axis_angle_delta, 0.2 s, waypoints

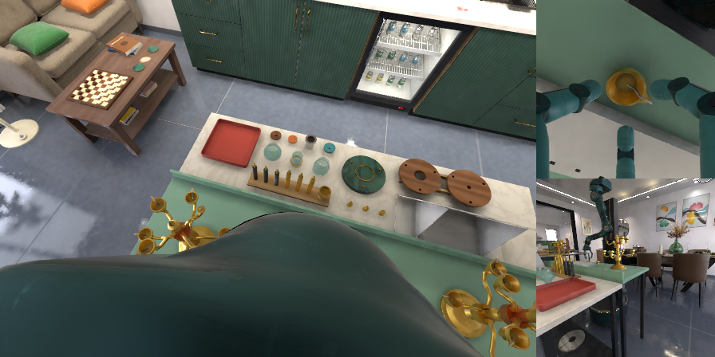R 123 -201 828, 1 0 -100, 5 100 0, 55, tips 0 -35 152, 31 18 152, -31 18 152. Base. Camera 91 18 1719, 44 13 -89, 28 -96 0

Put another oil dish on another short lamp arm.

position: -0.1 0.0 -0.6; gripper: 5.5; index: 0.0 0.0 0.0; middle: 0.0 0.0 0.0
base: 0.0 0.0 0.0
